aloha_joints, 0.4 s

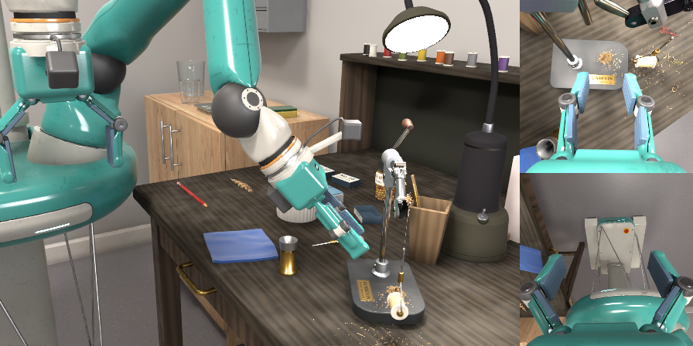R joints -35 48 77 -18 68 43, 492 63 233, 0 0 -100, 0 -100 0, 96. L joints 11 41 106 -104 44 129, 572 409 108, 38 55 -74, 82 -57 0, 42. Torso joints 530. Camera 1029 -5 401, -82 48 -32, 50 87 1
[0.200, 0.709, 1.854, -1.811, 0.775, 2.251, 0.44, -0.611, 0.831, 1.340, -0.306, 1.195, 0.757, 1.00, 0.530]

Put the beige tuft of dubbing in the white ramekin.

[0.288, 0.835, 1.702, -1.871, 0.720, 2.234, 0.44, -0.611, 0.830, 1.340, -0.306, 1.194, 0.757, 1.00, 0.530]
